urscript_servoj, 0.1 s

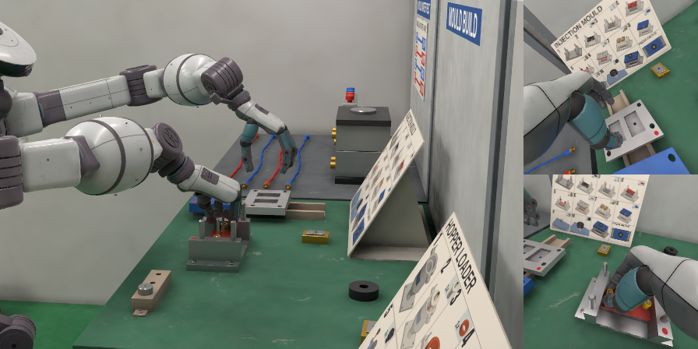R joints -26 112 66 129 60 -57 96, 713 -219 860, 12 39 -91, 96 -29 0, 2, tips 22 42 153, 24 73 155, 9 56 78. L joints 137 35 -86 99 69 -74 52, 844 27 930, 1 0 -100, -97 26 -1, 67, tips 21 -14 153, 33 -102 154, 9 -102 154. Torso joints 222. Camera 598 -1798 1381, 12 96 -25, 99 -13 -1
servoj([-0.4608, 1.9525, 1.1478, 2.2428, 1.0440, -0.9922, 1.6812]) # right
rq_move(251) # right
set_thumb([0.022, 0.042, 0.153]) # right
set_index([0.024, 0.073, 0.155]) # right
set_middle([0.009, 0.056, 0.078]) # right
servoj([2.3916, 0.6139, -1.4947, 1.7363, 1.2008, -1.2900, 0.9116]) # left
rq_move(112) # left
set_thumb([0.021, -0.014, 0.153]) # left
set_index([0.033, -0.102, 0.154]) # left
set_middle([0.009, -0.102, 0.154]) # left
set_torso([0.222])

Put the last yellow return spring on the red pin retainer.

servoj([-0.4621, 1.9536, 1.1470, 2.2418, 1.0437, -0.9923, 1.6820]) # right
rq_move(255) # right
set_thumb([0.022, 0.044, 0.153]) # right
set_index([0.024, 0.071, 0.155]) # right
servoj([2.3842, 0.6138, -1.4964, 1.7359, 1.1939, -1.2852, 0.9127]) # left
rq_move(97) # left
set_thumb([0.021, -0.009, 0.153]) # left
set_index([0.033, -0.106, 0.154]) # left
set_middle([0.009, -0.107, 0.154]) # left
